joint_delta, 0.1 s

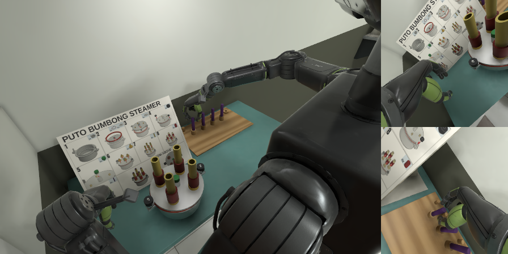R joints 83 37 -97 87 63 -47 37, 591 -129 926, 0 0 -100, 91 41 0, 30, tips 15 24 124, 24 69 125, 6 70 125, -10 40 66, -22 39 60. L joints 9 25 33 126 50 -112 -22, 369 369 972, 0 0 -100, -93 36 0, 41, tips 15 -19 124, 23 -75 125, 6 -75 125, -10 -40 66, -22 -39 60. Torso joints 459. Base. Camera 11 356 1470, 61 -49 -62, -66 -75 -6

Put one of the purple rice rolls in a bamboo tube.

R500500500500500500500493t500504500i500496500m500496500r500500500l500500500 L500500500500500500500501t500500500i500501500m500500500r500500500l500501500 B500500500
